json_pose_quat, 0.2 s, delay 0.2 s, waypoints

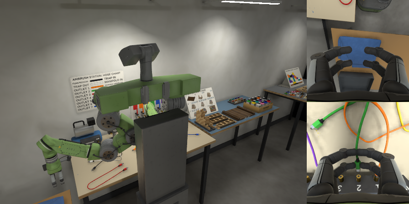R 556 -274 60, -1 0 -100, 0 100 0, 0, tips 19 -7 129, 18 4 129, -18 12 129, -18 -13 130. L 183 499 193, 0 0 -100, -100 -7 0, 26, tips 18 21 131, 18 -21 131, -18 -21 130, -18 21 131. Base. Camera -753 382 982, 81 -43 -39, -48 -88 -3
{"right": {"position": [0.556, -0.274, 0.060], "rotation": [0.005, 0.002, -1.000, -0.002], "gripper": 0.000, "thumb": [0.019, -0.007, 0.129], "index": [0.018, 0.004, 0.129], "middle": [-0.018, 0.012, 0.129], "ring": [-0.018, -0.013, 0.130]}, "left": {"position": [0.183, 0.499, 0.193], "rotation": [0.002, -0.732, 0.682, 0.001], "gripper": 0.026, "thumb": [0.018, 0.021, 0.131], "index": [0.018, -0.021, 0.131], "middle": [-0.018, -0.021, 0.130], "ring": [-0.018, 0.021, 0.131]}, "base": [0.000, 0.000, 0.000]}

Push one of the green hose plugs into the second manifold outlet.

{"right": {"position": [0.573, -0.274, 0.047], "rotation": [0.000, 0.001, -1.000, 0.000], "gripper": 0.001, "thumb": [0.019, 0.009, 0.117], "index": [0.018, -0.019, 0.110], "middle": [-0.018, -0.012, 0.112], "ring": [-0.018, 0.012, 0.112]}, "left": {"position": [0.183, 0.500, 0.193], "middle": [-0.018, -0.021, 0.131]}}
